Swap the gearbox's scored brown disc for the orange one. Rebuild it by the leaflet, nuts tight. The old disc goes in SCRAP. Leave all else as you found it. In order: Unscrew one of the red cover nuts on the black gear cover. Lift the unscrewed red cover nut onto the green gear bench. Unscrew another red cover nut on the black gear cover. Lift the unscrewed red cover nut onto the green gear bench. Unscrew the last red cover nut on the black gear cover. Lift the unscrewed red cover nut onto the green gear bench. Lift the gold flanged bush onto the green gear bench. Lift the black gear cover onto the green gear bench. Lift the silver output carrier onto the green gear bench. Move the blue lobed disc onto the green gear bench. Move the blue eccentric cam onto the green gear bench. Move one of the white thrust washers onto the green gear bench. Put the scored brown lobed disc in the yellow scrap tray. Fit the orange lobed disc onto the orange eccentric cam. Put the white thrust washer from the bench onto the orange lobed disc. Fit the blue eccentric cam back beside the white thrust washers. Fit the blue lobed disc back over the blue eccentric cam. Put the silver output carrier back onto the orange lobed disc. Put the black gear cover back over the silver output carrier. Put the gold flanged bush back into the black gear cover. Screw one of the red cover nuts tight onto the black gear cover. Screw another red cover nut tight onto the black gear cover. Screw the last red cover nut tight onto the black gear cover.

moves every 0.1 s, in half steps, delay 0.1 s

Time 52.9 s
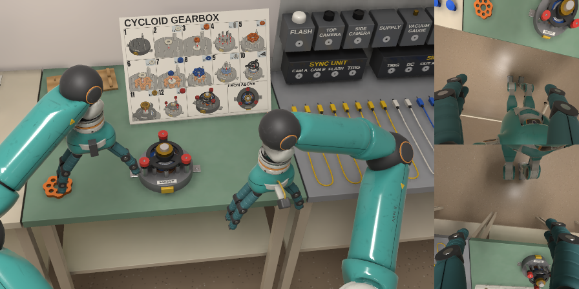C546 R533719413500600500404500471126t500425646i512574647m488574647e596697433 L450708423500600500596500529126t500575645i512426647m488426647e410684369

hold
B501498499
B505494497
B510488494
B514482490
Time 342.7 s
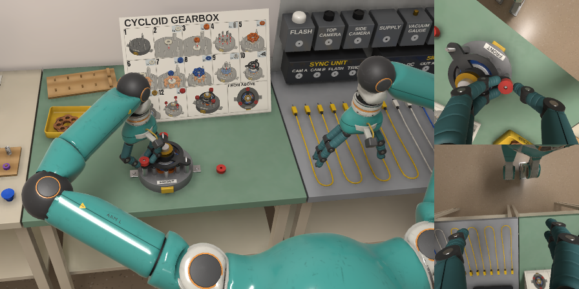C546 R584719453500600500401500487126t500425646i512574647m488574647e649697463 L465749472503600502423504437019t500519644i512482646m488483646e429701405

L500500500500506500500i500511496m500511496
L500500500500510500500t500488496i500509497m500509497
L501500502500518500500t500491497i500507498m500507498
L501500502500546500500
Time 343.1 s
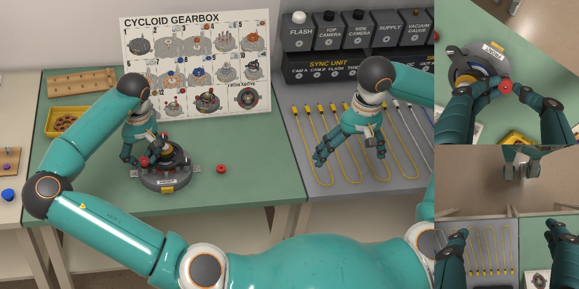C546 R584719453500600500401500487126t500425646i512574647m488574647e649697463 L465749472503600502419504441016t500517644i512483646m488484646e429702405

L501500502500578500500
L501500502500600500500
L501500502500612500500e505494507
L501500502500616500500t500490496i500508497
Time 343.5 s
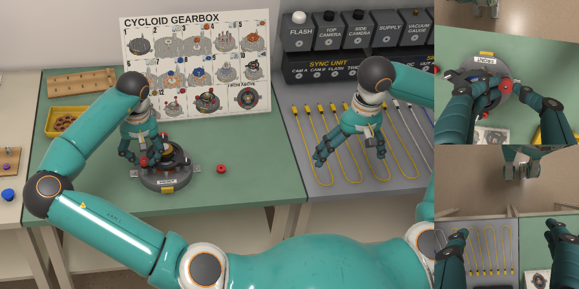C546 R584719453500600500401500487126t500425646i512574647m488574647e649697463 L465749472504600500401504490017t500518645i512483646m488485646e429702406

L501500502500616500500t500488495i500509497m500508497
L501500502500616500500t500487495i500511497m500510497
L503500501501616502500t500486494i500511496
L503500501501616502500
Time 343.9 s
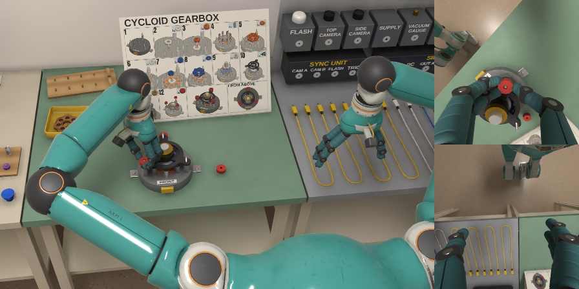C546 R584719453500600500401500487126t500425646i512574647m488574647e649697463 L465749473503600497429504571016t500517644i512483646m488484646e430702408

L503500501500616500500m500510496e502500506
L502500499500616500500
L502500499500616500500
L500500500500616500500e500500500
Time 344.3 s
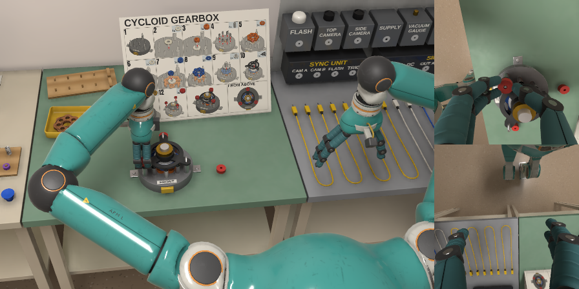C546 R584719453500600500401500487126t500425646i512574647m488574647e649697463 L465749473500600496510504599016t500517644i512483646m488485646e430703410

L500500500500618500500
L500500500502618499500
L500500500502616499500
L500500500500616500500e498500494
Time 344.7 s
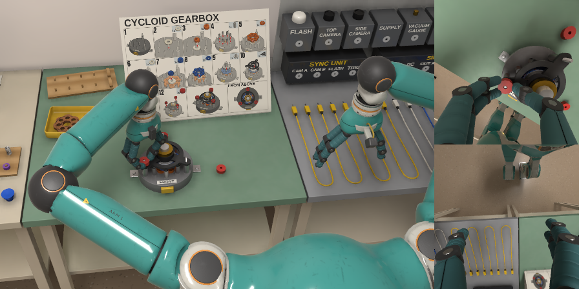C546 R584719453500600500401500487126t500425646i512574647m488574647e649697463 L466749472497600498584504555016t500517644i512483646m488485646e430703410

L500500500500616500500
L500500500500616500500
L500500500500616500500
L500500500500616500500e496500491
